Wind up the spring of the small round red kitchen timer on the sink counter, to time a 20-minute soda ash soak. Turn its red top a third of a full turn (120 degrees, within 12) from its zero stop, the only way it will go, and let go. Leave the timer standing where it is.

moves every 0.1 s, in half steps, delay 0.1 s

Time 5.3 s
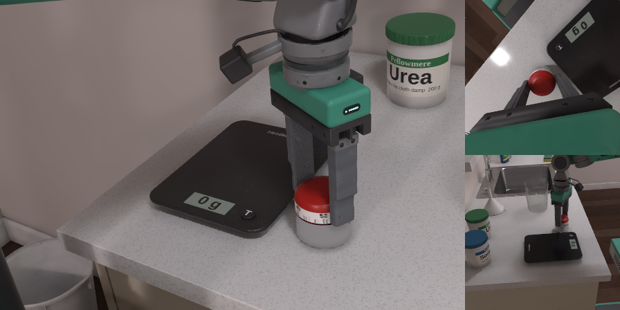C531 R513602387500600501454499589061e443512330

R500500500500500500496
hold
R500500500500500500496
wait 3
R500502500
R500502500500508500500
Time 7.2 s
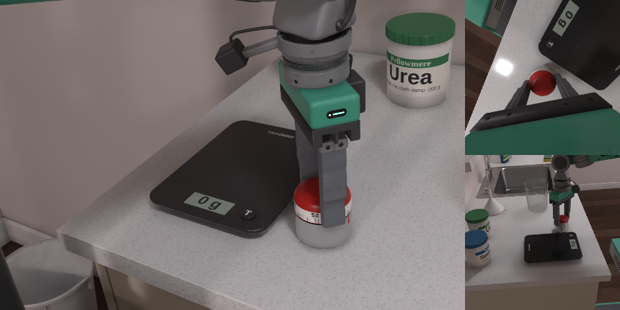C531 R513602387500600501479499598061e442512330

R500502500500528500500
R500502500500536500500
R500502500500548500500
R502502499500554500500
R502502499500560500500
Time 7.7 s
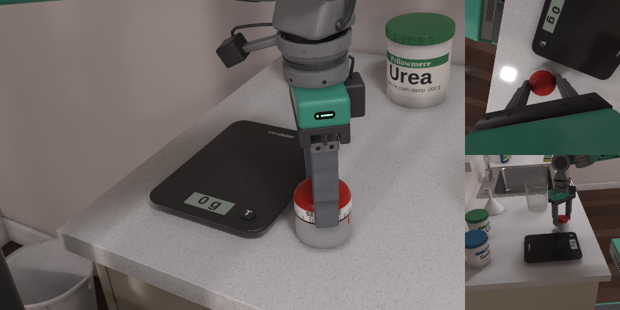C531 R513602387500600501507499600061e442512330

R502502499500562500500
R500502500500564500500
R500502500500564500500
R500502500500564500500
R499502498500562500500
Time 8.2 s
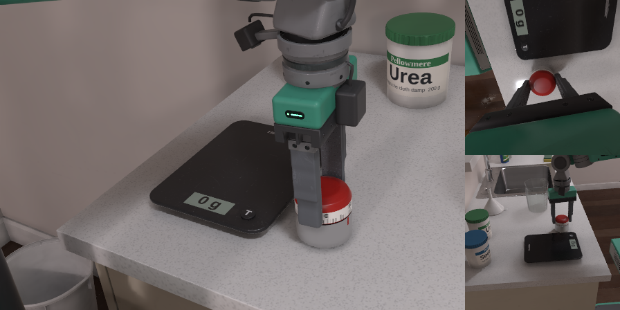C531 R513602387501600500555499584061e443512330

R499502498500562500500
R500502500500564500500
R500502500501564502500
R500502500500562500500
R500502500500560500500
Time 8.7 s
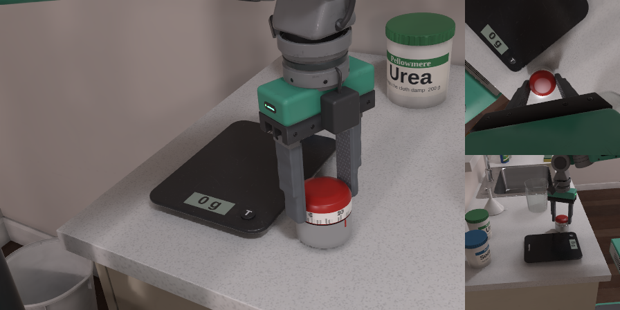C531 R513602387500600500589500545061e443512330

R500502500500558500500
R498502501501552502500
R498502501500546500500
R497502499500534500500
R499502498501526502500
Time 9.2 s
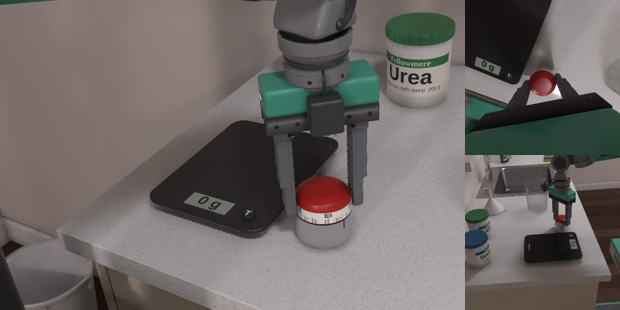C531 R513602387501600500600499503061e443512330

hold
R500502500500506500500
hold
hold
hold
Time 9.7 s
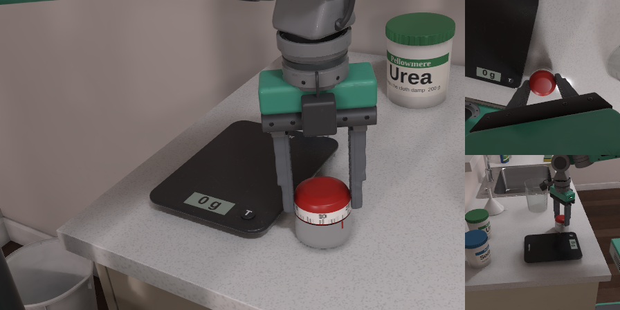C531 R513602387501600500600499494061e443512330

hold
R500504500500500500492
R500506500
R500508500
R500510500
R500510500501504502500
R502510499501510502500
R500510500500518500500
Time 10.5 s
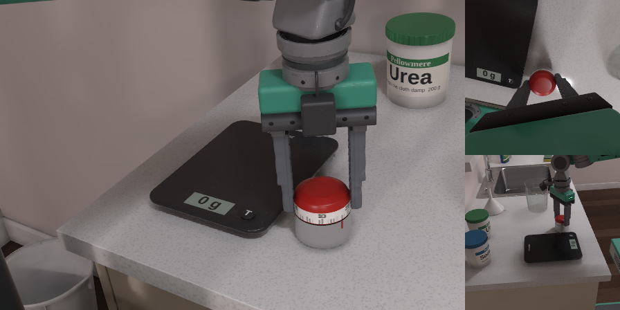C531 R513602387500600500600500492061e443512330

R500510500500524500500
R500510500500528500500
R500510500500528500500
R500510500501526502500
R500510500500526500500
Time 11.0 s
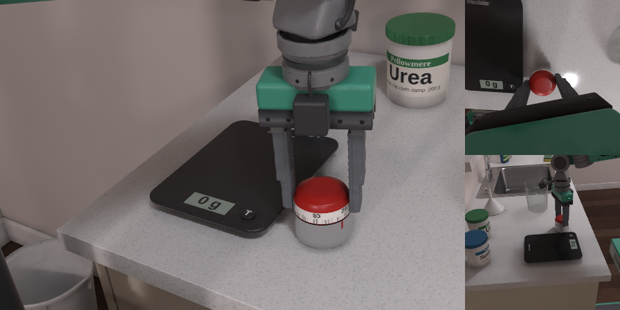C531 R513602387500600500595500470061e443512330

R500510500500520500500
R499510498501516502500
hold
hold
R500510500500500500500
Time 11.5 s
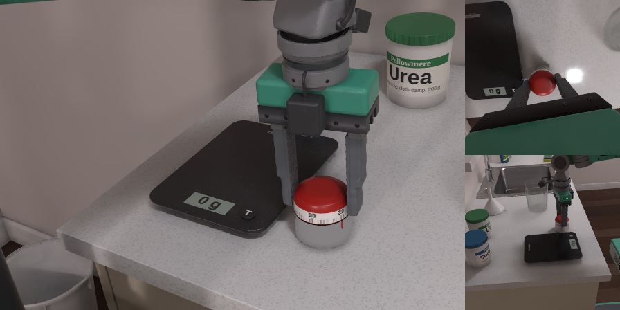C531 R513602387500600500591500459061e443512330

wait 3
R499506498500500500525
R499502498
hold
hold
R500500500
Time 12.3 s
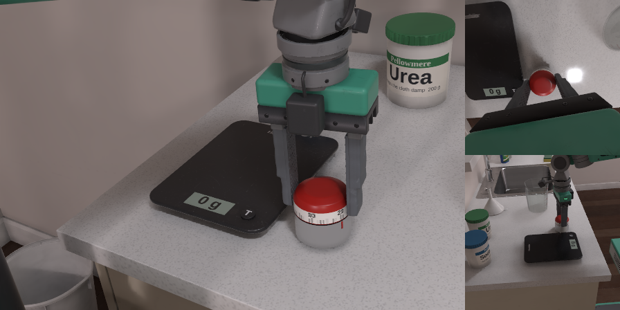C531 R513602387500600500591499458064e443512330

hold
hold
R500500500
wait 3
R500492500
R500484500
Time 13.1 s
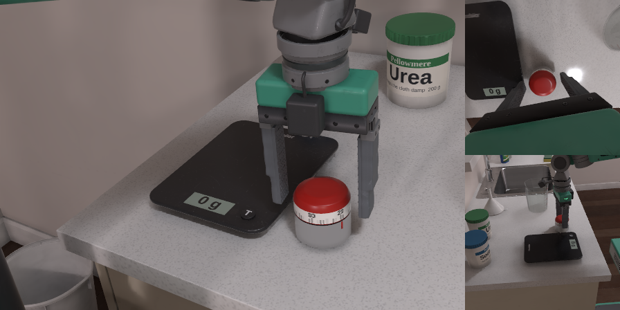C531 R513602387500600500591499459086e443512330

R500470500
R499460498
R500446500
R498436501
R498432501
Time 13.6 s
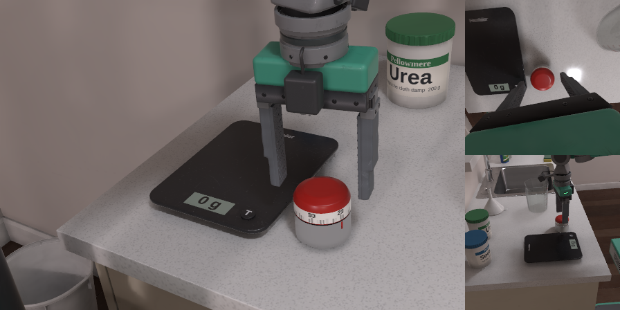C531 R513593387501600500591499459086e441511329

R500432500
R500434500
R500440500
R500450500
R502460499
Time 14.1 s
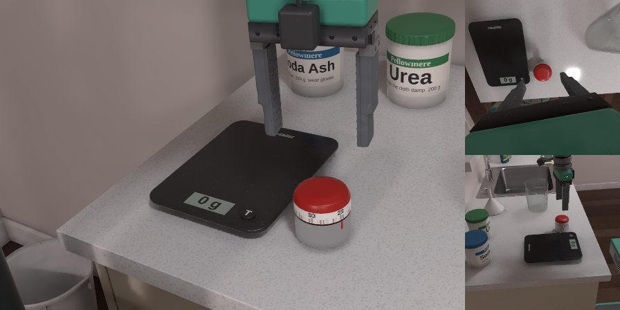C531 R513578387501600500591499459086e440510328

R502472499
R499480498
hold
hold
R500500500
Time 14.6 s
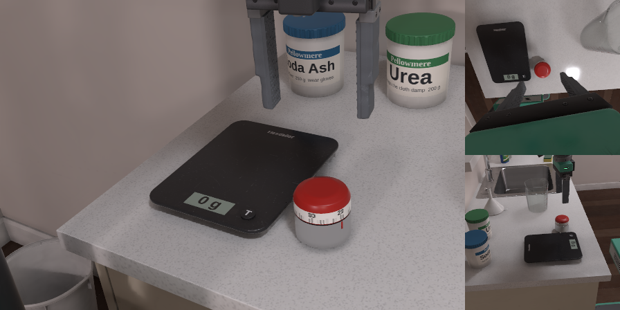C531 R513572387500600500591500459086e440510328

hold
hold
hold
hold
hold
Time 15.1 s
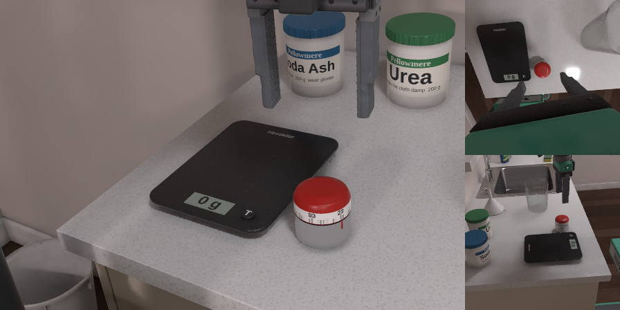C531 R513572387500600500591500459086e441510329

hold
hold
hold
hold
hold
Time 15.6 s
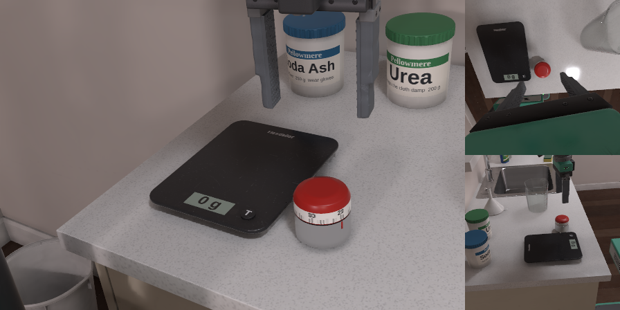C531 R513572387500600500591500459086e441510329

hold
hold
hold
hold
hold
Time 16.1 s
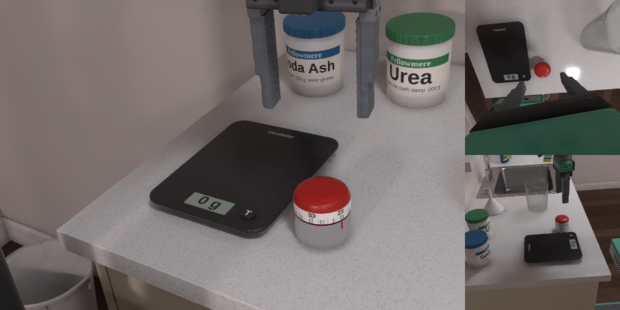C531 R513572387500600500591500459086e441510329

done
